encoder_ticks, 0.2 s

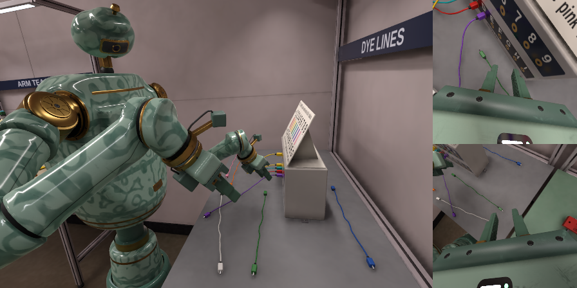R joints 39 60 -24 128 103 -93 32, 440 -232 305, 45 44 -78, 71 -70 1, 30. L joints 24 1 -25 103 23 -134 108, 496 203 143, 43 44 -79, 71 -71 -1, 30. Torso joints 433. Base. Camera 531 -639 528, -24 93 -28, 97 23 -8
2489,2731,1778,3501,3223,993,2411,30,2321,2056,1765,3225,2304,523,3272,30,433,0,0,2048

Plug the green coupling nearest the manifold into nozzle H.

2487,2731,1778,3501,3221,994,2410,30,2323,2041,1788,3164,2260,520,3357,30,434,0,0,2048
